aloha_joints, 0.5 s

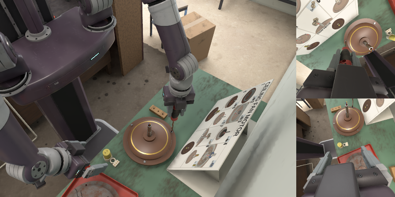R joints 21 20 47 96 54 43 -155, 373 -179 205, 4 57 -82, 100 -7 0, 94. L joints -9 33 32 83 1 33 -37, 477 123 197, 0 -1 -100, -71 -70 0, 34. Torso joints 853. Base. Camera 679 -282 865, -38 47 -80, 78 63 0
[-0.152, 0.568, 0.550, 1.445, 0.011, 0.575, -0.650, 0.36, 0.369, 0.341, 0.823, 1.678, 0.936, 0.751, -2.713, 1.00, 0.853, 0.000, 0.000, 0.000]

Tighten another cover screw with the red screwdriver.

[-0.157, 0.576, 0.556, 1.443, 0.001, 0.562, -0.853, 0.25, 0.368, 0.342, 0.821, 1.677, 0.934, 0.752, -2.710, 1.00, 0.852, 0.000, 0.000, 0.000]
